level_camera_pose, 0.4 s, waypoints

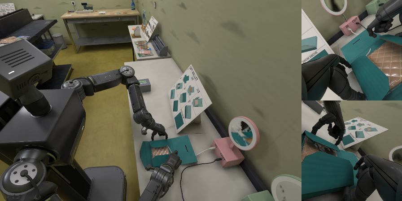R 114 738 338, 19 94 28, 54 -34 77, 31, tips 13 9 91, 13 70 91, 5 36 63, -8 34 55, -18 33 50. L 52 737 476, 3 99 -14, -100 2 -9, 48, tips 12 2 104, 12 -81 105, 5 -36 62, -8 -33 56, -18 -33 50. Base. Camera 759, 0 67 74, 100 0 0
R528685335519594528554466577031t500500500i500500500m500500500r500500500l500500500 L513684369503599486400502491048t500500500i500500500m500500500r500500500l500500500 B500500500

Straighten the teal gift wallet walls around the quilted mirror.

R528684336519594529553466578031i500499500 L513684369503599486400501491048i501500501
